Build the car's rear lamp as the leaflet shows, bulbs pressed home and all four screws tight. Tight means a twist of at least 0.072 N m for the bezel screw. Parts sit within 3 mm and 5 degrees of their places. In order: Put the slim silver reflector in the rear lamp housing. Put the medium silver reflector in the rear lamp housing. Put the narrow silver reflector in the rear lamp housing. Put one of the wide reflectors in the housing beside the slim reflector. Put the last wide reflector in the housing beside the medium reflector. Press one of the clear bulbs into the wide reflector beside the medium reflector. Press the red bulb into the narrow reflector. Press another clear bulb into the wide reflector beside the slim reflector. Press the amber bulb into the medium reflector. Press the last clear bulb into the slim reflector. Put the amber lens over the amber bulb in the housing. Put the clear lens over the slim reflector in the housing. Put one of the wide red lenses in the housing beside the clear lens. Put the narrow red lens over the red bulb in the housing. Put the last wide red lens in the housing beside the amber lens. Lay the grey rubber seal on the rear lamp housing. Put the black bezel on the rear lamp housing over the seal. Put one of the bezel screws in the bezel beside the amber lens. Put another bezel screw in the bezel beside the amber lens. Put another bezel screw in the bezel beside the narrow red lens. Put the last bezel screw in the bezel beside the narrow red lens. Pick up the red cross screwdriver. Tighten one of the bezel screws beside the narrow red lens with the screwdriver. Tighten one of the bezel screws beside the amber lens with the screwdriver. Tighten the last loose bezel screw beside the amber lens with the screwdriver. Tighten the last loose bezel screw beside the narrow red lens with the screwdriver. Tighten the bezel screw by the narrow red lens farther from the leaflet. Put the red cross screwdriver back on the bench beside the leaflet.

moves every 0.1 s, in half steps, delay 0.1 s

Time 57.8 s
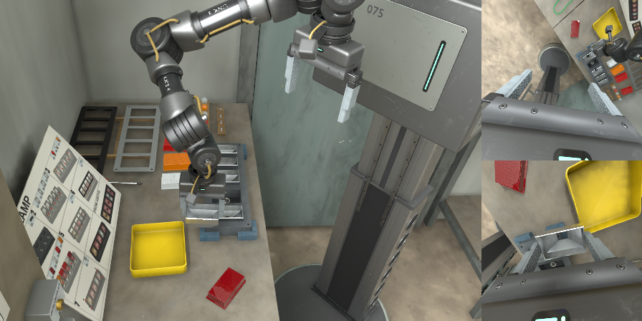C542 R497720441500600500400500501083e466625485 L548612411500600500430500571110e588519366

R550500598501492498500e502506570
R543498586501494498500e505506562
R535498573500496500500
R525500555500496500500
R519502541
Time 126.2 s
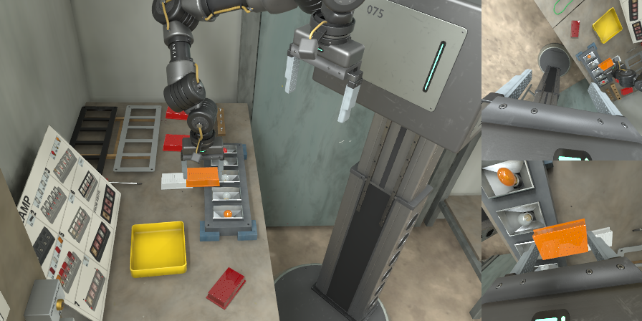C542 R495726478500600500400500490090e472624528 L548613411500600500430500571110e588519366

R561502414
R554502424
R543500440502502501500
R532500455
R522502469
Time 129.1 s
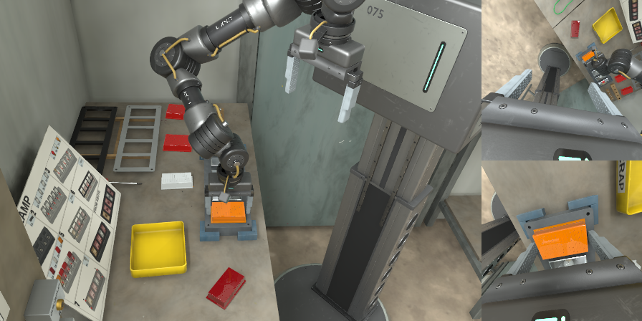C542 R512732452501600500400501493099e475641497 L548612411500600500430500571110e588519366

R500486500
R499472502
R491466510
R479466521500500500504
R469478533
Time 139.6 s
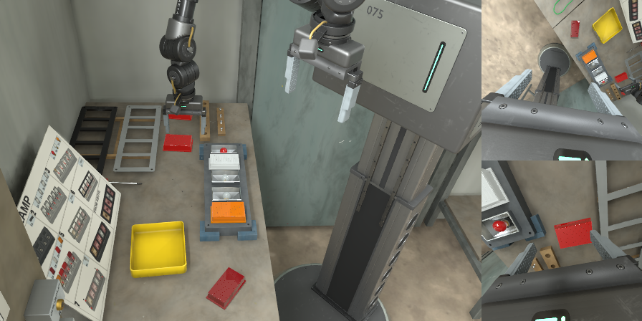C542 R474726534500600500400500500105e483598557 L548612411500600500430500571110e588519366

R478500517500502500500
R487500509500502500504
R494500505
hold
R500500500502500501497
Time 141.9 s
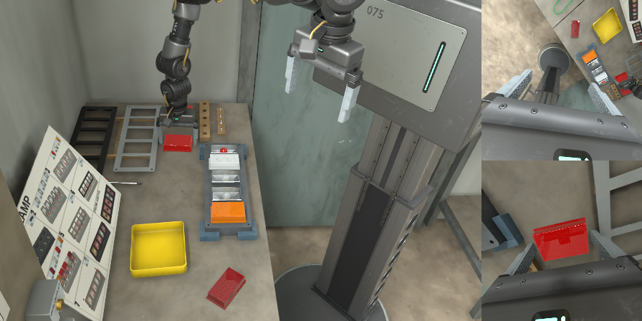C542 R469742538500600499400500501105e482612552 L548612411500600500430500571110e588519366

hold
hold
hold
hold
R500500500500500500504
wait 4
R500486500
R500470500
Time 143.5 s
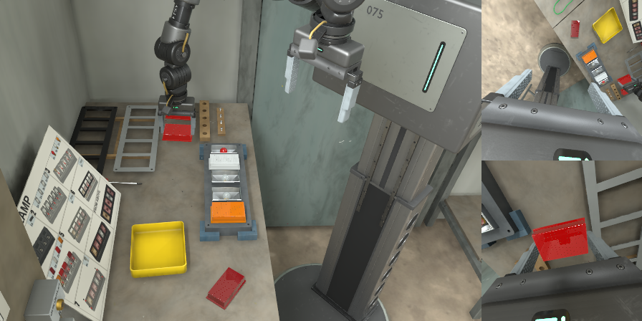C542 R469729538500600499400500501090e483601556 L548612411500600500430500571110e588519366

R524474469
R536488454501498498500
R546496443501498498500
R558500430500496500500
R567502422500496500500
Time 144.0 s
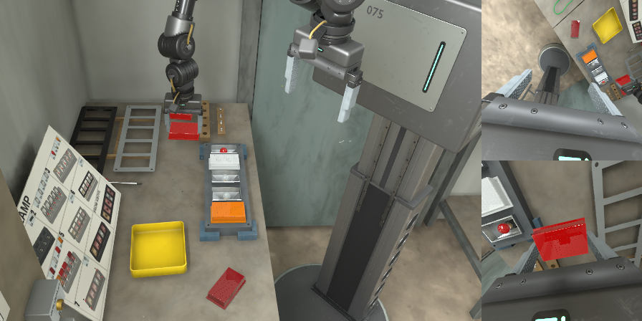C542 R476723529500600500400500499090e483598557 L548612411500600500430500571110e588519366

R572502419e485538473
R572500417500496500500e481542465
R569500416500496500500
R567500420501496498500
R561500426
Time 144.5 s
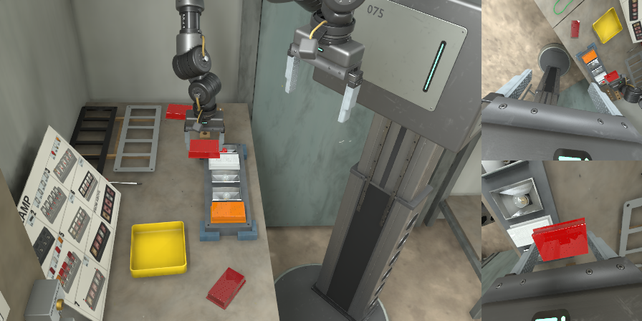C542 R494723507500600500400500496090e479608550 L548612411500600500430500571110e588519366

R553502434500498500500
R543502448500498500500
R534504462
R526510474500498500500
R520516483
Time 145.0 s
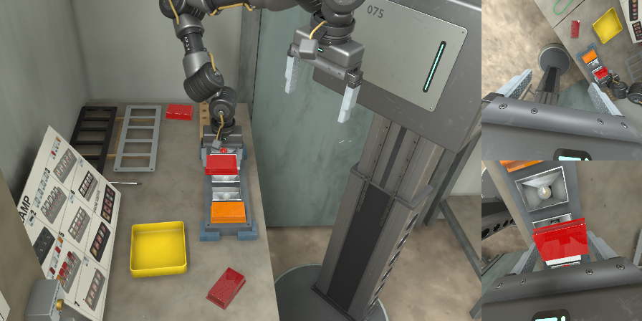C542 R507724491500600500400500494090e476622538 L548612411500600500430500571110e588519366

R511514491
R504510495
hold
hold
hold
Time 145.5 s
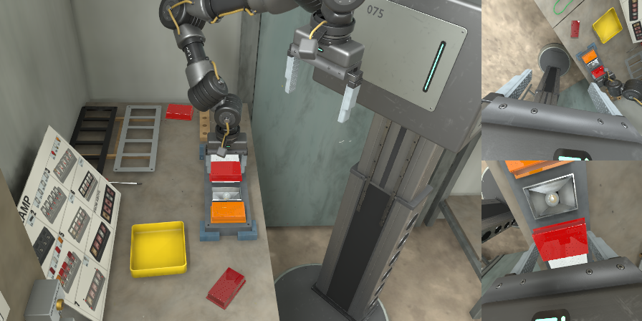C542 R510727488500600500400500493090e476626534 L548612411500600500430500571110e588519366

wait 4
R501510502
R501518504
R501518502
R500514500
R500512500
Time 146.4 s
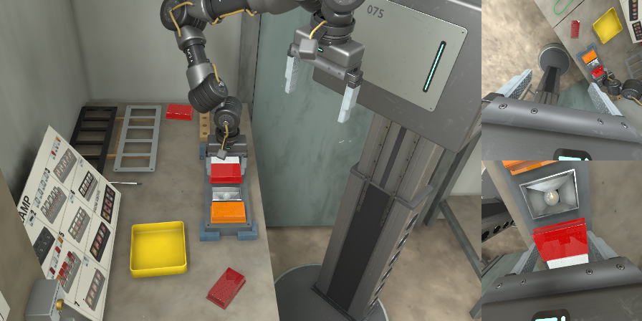C542 R510730489500600500400500493090e477627535 L548612411500600500430500571110e588519366

R502510501
hold
hold
R500500500
hold
R500500500500500500514
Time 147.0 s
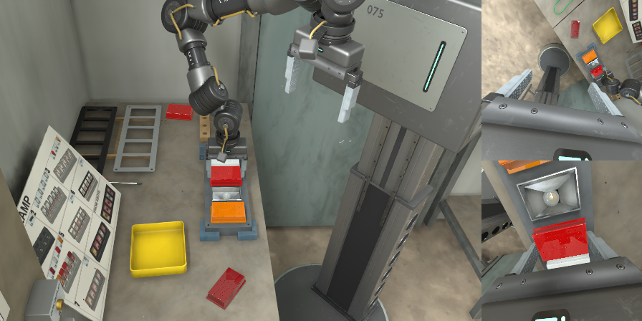C542 R510732489500600500400500493090e478628535 L548612411500600500430500571110e588519366

R500500500500500500509
hold
hold
R500496500
R500486500
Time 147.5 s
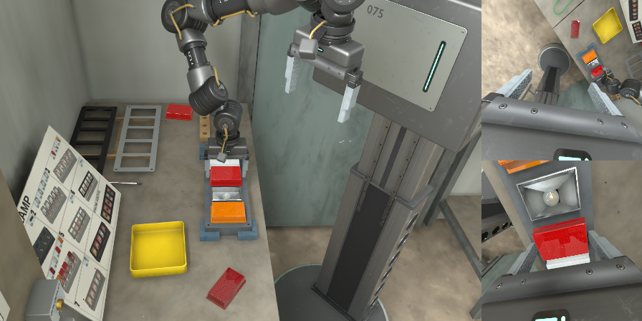C542 R510732489500600500400500493099e478628535 L548612411500600500430500571110e588519366

R499474496
R500466485500496500500
R500466473500492500504
R500480458502488501500
R502492444502484501500e479520431
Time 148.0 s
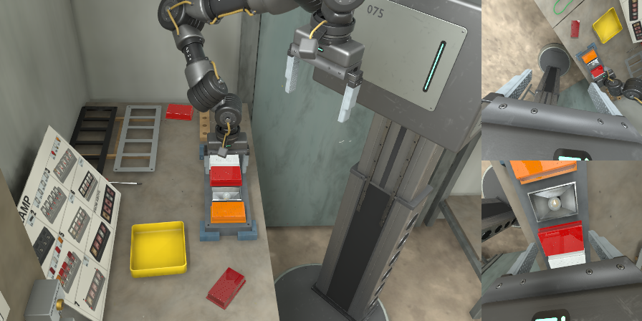C542 R510725485500600499401500489099e476626533 L548612411500600500430500571110e588519366

R504498424500478500500e482528411
R506500410500472500503
R507502400500470500500
R506502395502470501500
R504500395502470501500
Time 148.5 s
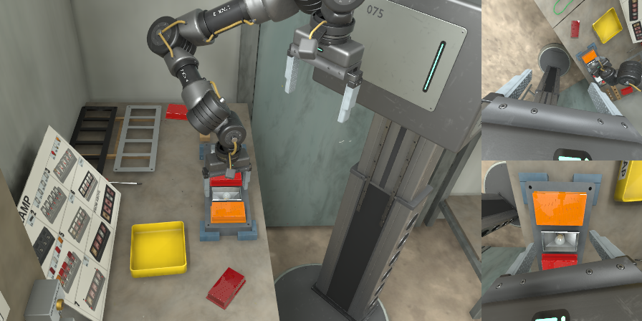C542 R511724462500600499406500467102e472634510 L548612411500600500430500571110e588519366

R505500393500468500500e496496378
R505502391500468500500e500490379
R507502392500468500505e511492386
R508502394500468500500e515482387
R506500393500468500503e519478393
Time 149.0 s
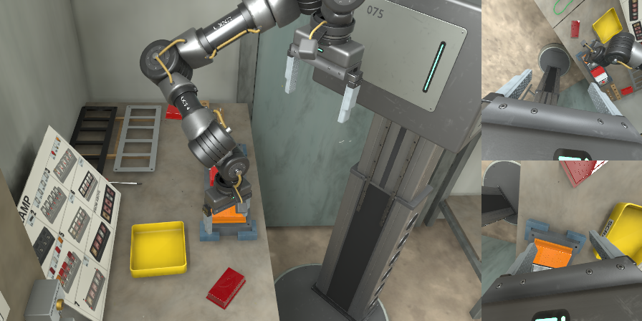C542 R512725434500600500420500440106e472635478 L548612411500600500430500571110e588519366

R506498393500470500500e526486404
R510500397500470500500e534494414
R506502410500474500500e532492426
R502500423498478501500
R500500444498484501500
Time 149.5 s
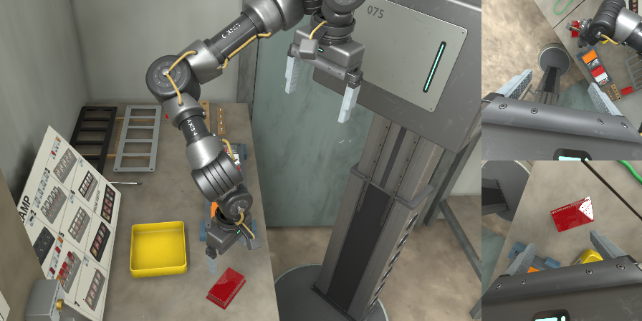C542 R513725407500600501438501421105e479631453 L548612411500600500430500571110e588519366

R503500463500488500500
R500502477500492500500
R500502485
R500500494
hold
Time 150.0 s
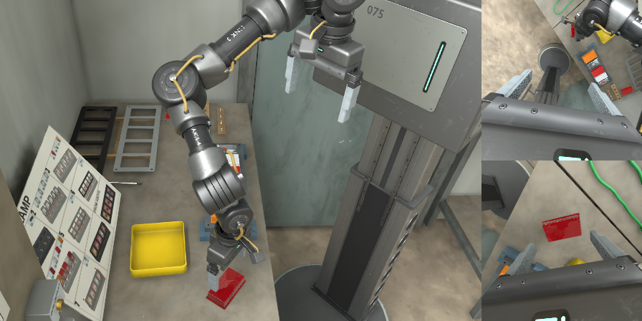C542 R513726399500600500445501416105e483630445 L548612411500600500430500571110e588519366

hold
hold
hold
R500514500
R501532498500498500500
R501550498
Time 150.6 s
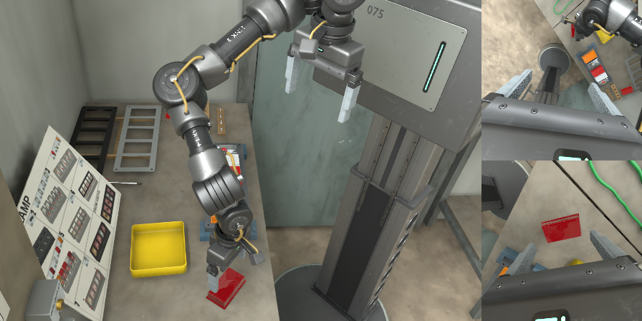C542 R513728399500600500445500416105e484630445 L548612411500600500430500571110e588519366

R501560496
R500556500498498501500
R501540502
R502524501
R502512501500500500500
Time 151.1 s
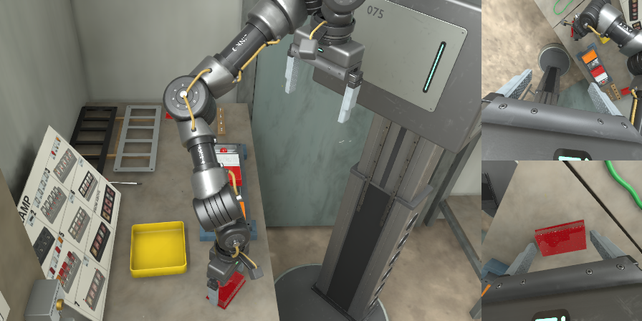C542 R513741399500600500446500416105e489638445 L548612411500600500430500571110e588519366

R500504500
hold
hold
R500500500500500500478
hold
hold
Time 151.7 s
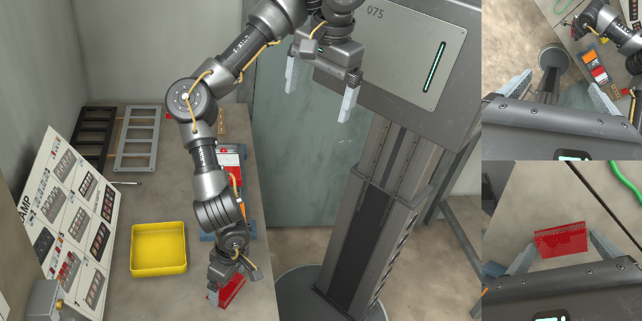C542 R513742399500600500447500415105e490639445 L548612411500600500430500571110e588519366

R501500498
hold
hold
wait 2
R499486502
R499470502
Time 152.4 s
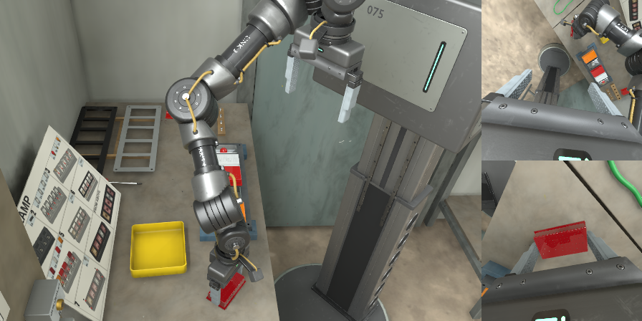C542 R513742399500600500447500415090e490639445 L548612411500600500430500571110e588519366

R500452500
R500438500e476464497
R499438504e475462499
R500444508500502500500e479468502
R501462523500506500500
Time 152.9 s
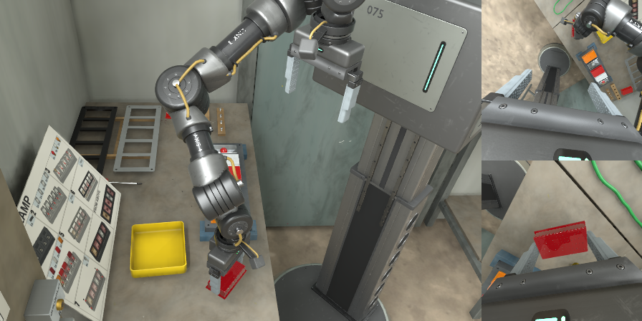C542 R513729399500600499446499416090e484632445 L548612411500600500430500571110e588519366

R499476539500510500500
R498490558501512498500
R495496574502514499500
R492498589502518501500
R493496600500522500500
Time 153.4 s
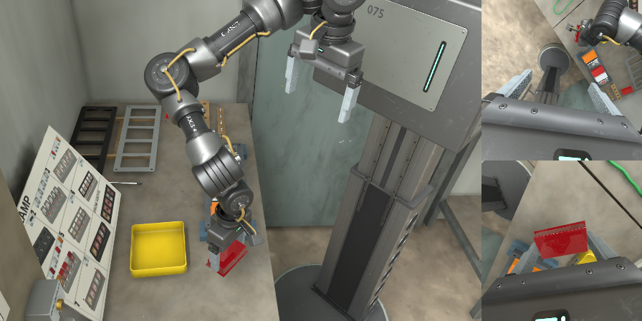C542 R512723411500600500439500421090e477630455 L548613411500600500430500571110e588519366

R493498608500524500500
R493502608501524498500
R493504608501524498500
R494502607500524500500e481496592
R495502607502524501500
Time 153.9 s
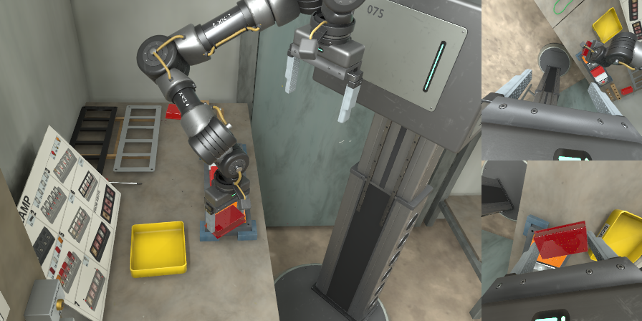C542 R511723439500600499423500436090e470631480 L548612411500600500430500571110e588519366

R496500605502524501500
R495500607500524500500
R495500607501524498500
R495498609501524498500
R492496610500524500500
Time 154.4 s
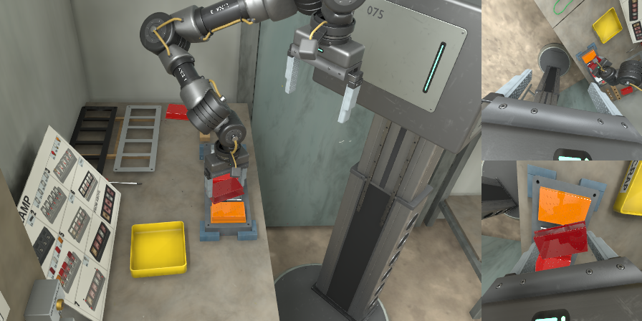C542 R510723468500600500411500455090e469629508 L548612411500600500430500571110e588519366

R493498608500522500500
R495500609500522500500
R497500610498524499500
R495500607498524499500
R495500594500520500500
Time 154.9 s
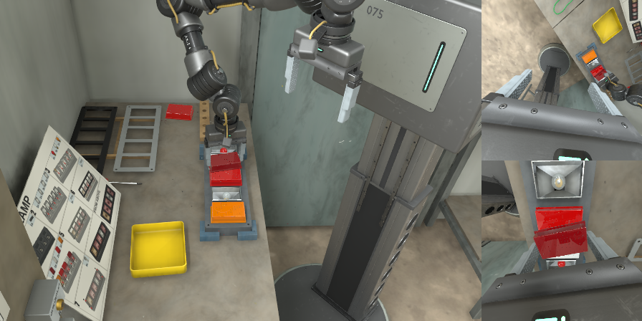C542 R509723498500600500403500476090e476617541 L548612411500600500430500571110e588519366

R497500580500518500500
R499502560500514500500
R499504546500512500500
R499510531500508500500
R500516523500504500500
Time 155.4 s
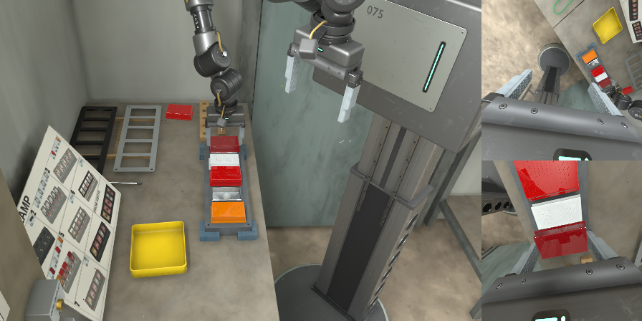C542 R508723517500600500400500491090e482606554 L548612411500600500430500571110e588519366

R500516513500502500500
R503512505
R500506500
hold
hold
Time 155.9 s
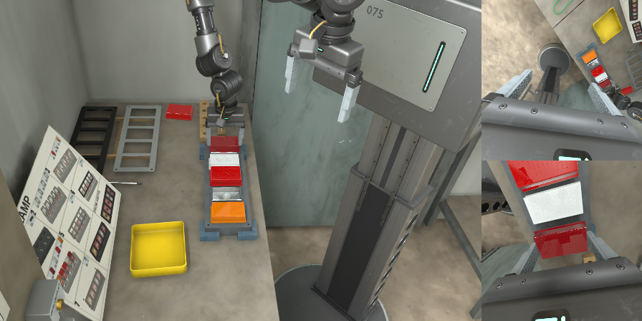C542 R508727521500600500400500493090e483607554 L548612411500600500430500571110e588519366

hold
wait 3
R501508498
R499516496499498502500
R501518496
R501514498
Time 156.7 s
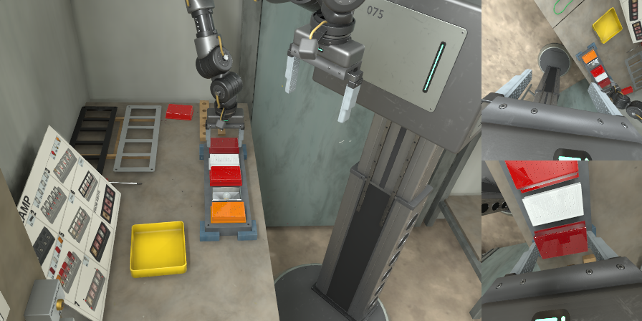C542 R508729520500600500400500493090e483608554 L548612411500600500430500571110e588519366

R501512498
R501510498
hold
hold
hold
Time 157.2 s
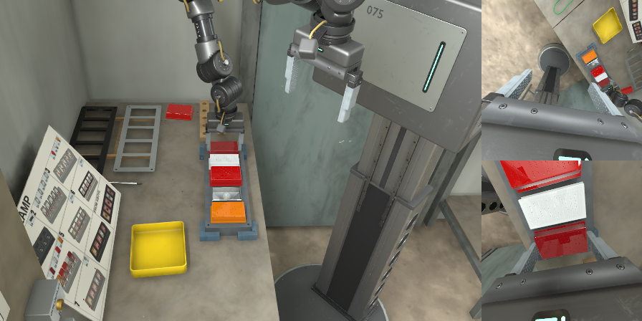C542 R508732520500600500400500492090e482611553 L548612411500600500430500571110e588519366

hold
R499500498500500500514
R499500498500500500509
R500500500
hold
R501498502
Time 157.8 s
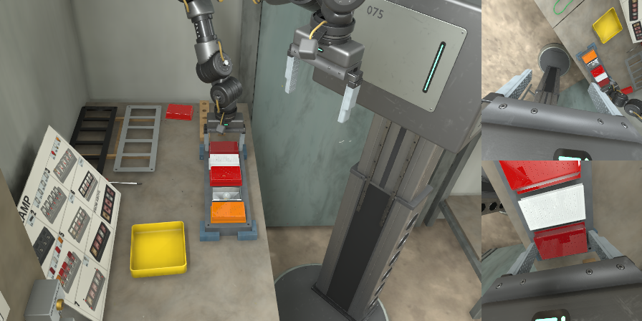C542 R508732520500600500400500492099e482611552 L548612411500600500430500571110e588519366

R499488502
R497474503
R490466512
R486468521500502500504
R477480535
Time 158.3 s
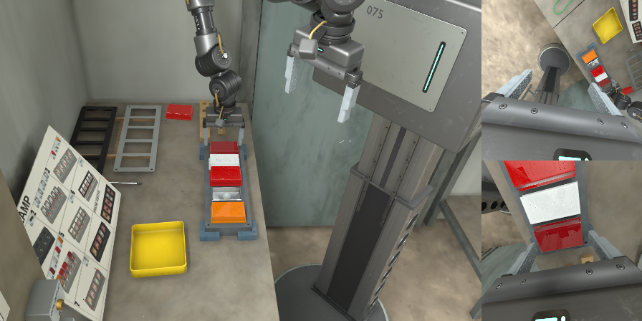C542 R506726522499600500400499492099e483607555 L548612411500600500430500571110e588519366

R472494546498504499500
R461502561
R451504575500504500500
R446502582500506500500
R445500588500506500500
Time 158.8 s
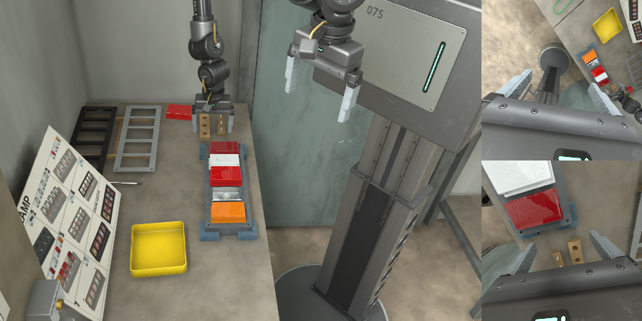C542 R496725537500600500400500496103e485597559 L548612411500600500430500571110e588519366

R443498585500506500500
R445498582500506500504
R442498583502506501500
R442500583502506501500
R442504585500506500500
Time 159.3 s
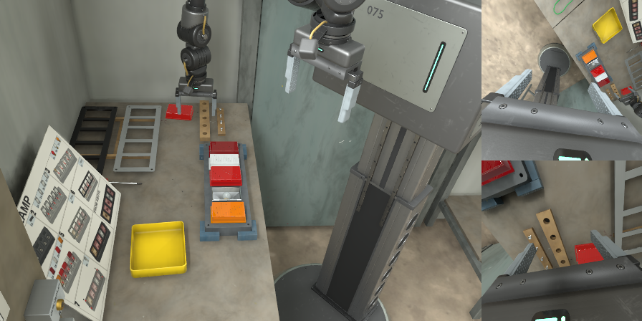C542 R481725560500600500400500501107e487593562 L548612411500600500430500571110e588519366

R444506584500506500500
R450502571
R460498559502504501500
R469500543500504500503
R478500531
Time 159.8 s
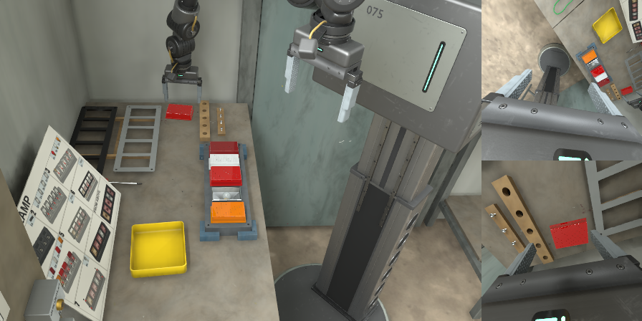C542 R468726580501600500400501506107e487597561 L548612411500600500430500571110e588519366

R488500519
R493500510501500502496
R497500503
hold
hold
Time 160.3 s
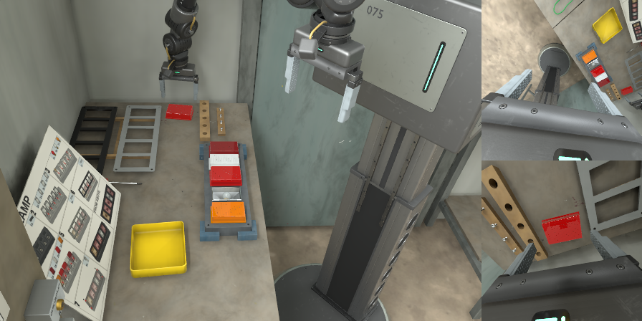C542 R466726583500600500400500506106e486600560 L548612411500600500430500571110e588519366

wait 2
R500514500
R498530501
R498548499
R498556499
R498552499501500498500
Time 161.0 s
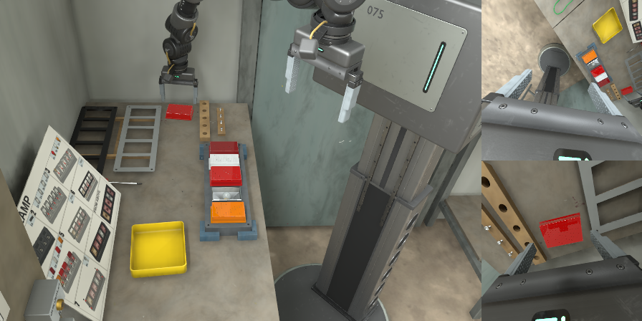C542 R465732584500600500400500506106e486606558 L548612411500600500430500571110e588519366

R498538501
R500524500
R501514498
hold
hold
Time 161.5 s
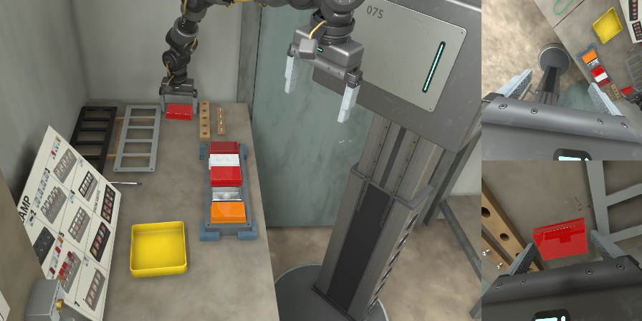C542 R465741583501600500400501506106e488618555 L548612411500600500430500571110e588519366

R500500500500500500477
hold
hold
hold
hold
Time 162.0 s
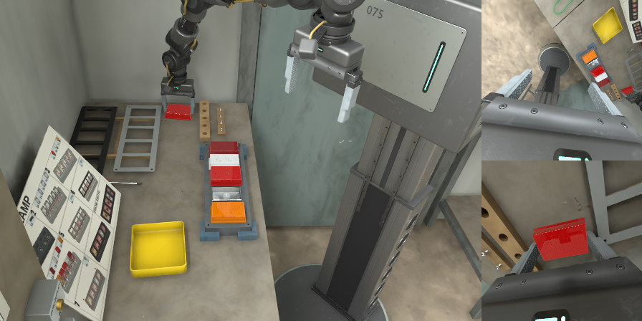C542 R465742583501600500400501506090e488618555 L548612411500600500430500571110e588519366

hold
hold
R500500500500500500504
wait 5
R500486500
R502470501
R501448502
R502436499
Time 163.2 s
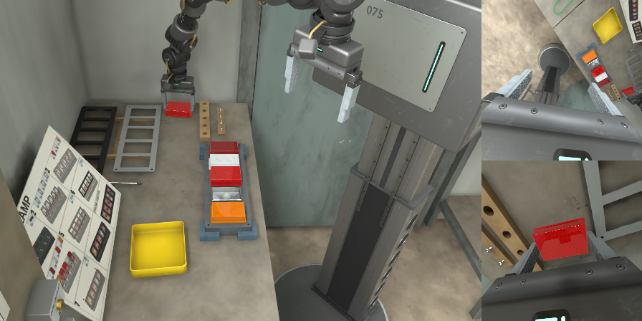C542 R465738584501600500400501506090e487614556 L548612411500600500430500571110e588519366

R502436494
R503446488
R509460478
R517476463
R524490447500498500500
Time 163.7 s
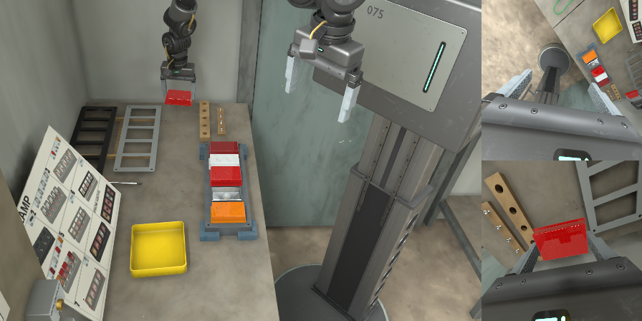C542 R466724580501600500400501506090e486597561 L548612411500600500430500571110e588519366

R530496434
R536500419500496500500
R538500407
R542500400500498500500
R543498398500496500500
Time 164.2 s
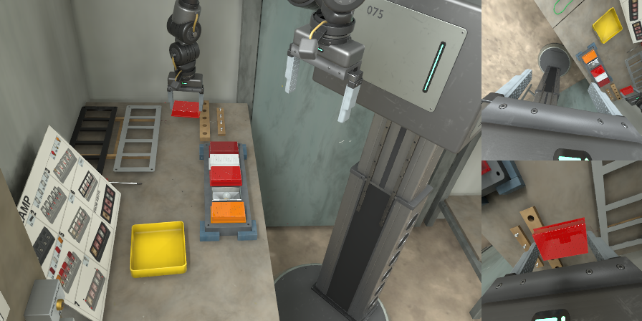C542 R475723559500600500400500504090e487592561 L548612411500600500430500571110e588519366

R543500398
R542500402498496499500
R540500401
R540498401500496500500
R542498400
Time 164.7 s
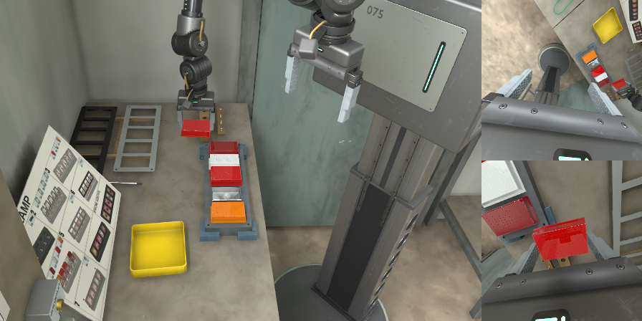C542 R486723532500600500400500501090e485595559 L548612411500600500430500571110e588519366

R542500400500496500500
R545500398e478554460
R544500400501496498500
R538500399
R536500398500498500500
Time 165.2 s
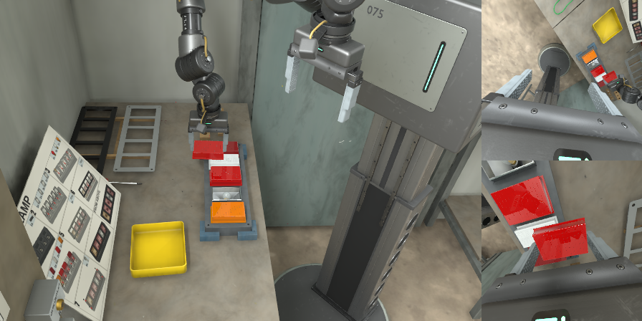C542 R497723505500600500400500497090e480608551 L548612411500600500430500571110e588519366

R538500399500496500500
R541500404500496500500
R538500415e480556406
R532502426500498500500e483546409
R528504441
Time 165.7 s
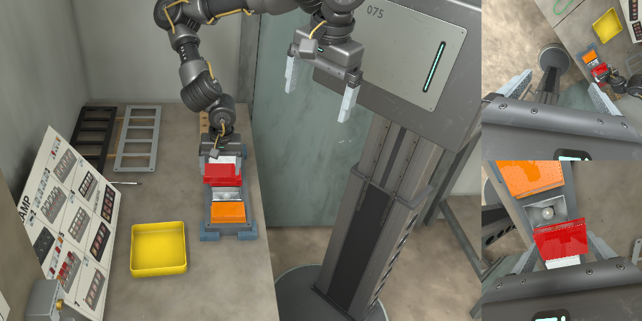C542 R506723480500600500400500495090e474625529 L548612411500600500430500571110e588519366

R525504457502498501500
R518508468500498500500
R511516478
R505516489
R503512497
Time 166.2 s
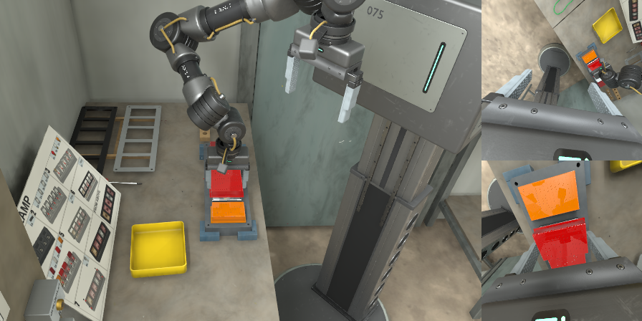C542 R511726470500600500400500493090e473633515 L548612411500600500430500571110e588519366

hold
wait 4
R500500500
hold
hold
R500508500
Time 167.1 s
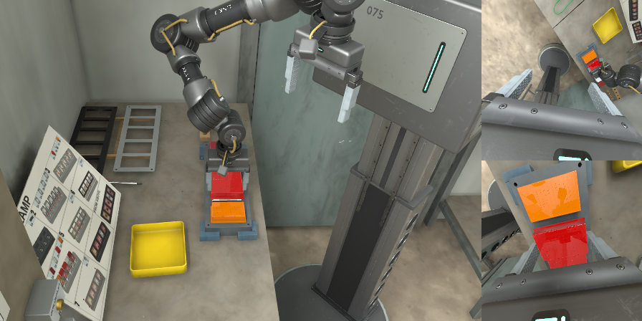C542 R511727470500600500400500494090e473634515 L548612411500600500430500571110e588519366

R501516502
R502518501
R502514501
R502514501
R502512501
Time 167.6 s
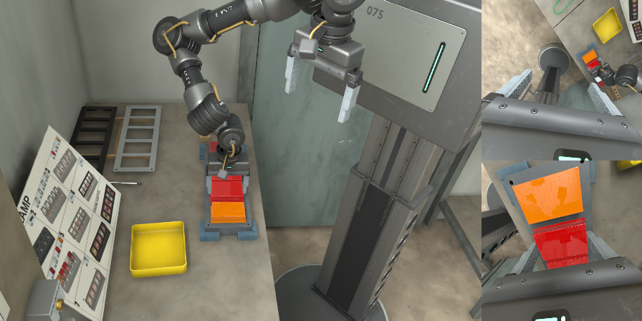C542 R511730470500600500400500493090e474636516 L548612411500600500430500571110e588519366

hold
hold
hold
R500500500
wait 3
R500500500500500500514
R500500500500500500509
hold
hold
